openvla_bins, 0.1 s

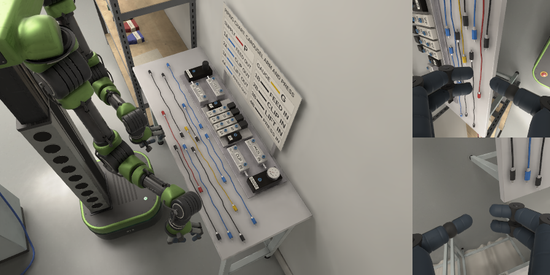R -62 374 1163, 29 59 75, 92 -39 -5, 21, tips 0 -20 130, 12 19 131, -12 19 131. L -214 5 1399, 48 12 87, -76 56 34, 20, tips 0 19 130, 12 -18 130, -12 -18 130. Base. Camera 2105, 0 -54 -84

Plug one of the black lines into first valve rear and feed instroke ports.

128 128 128 128 128 128 43 128 128 128 128 128 128 128 128 128 128 128 128 128 128 128 42 128 128 128 128 128 128 128 128 128 138 122 135
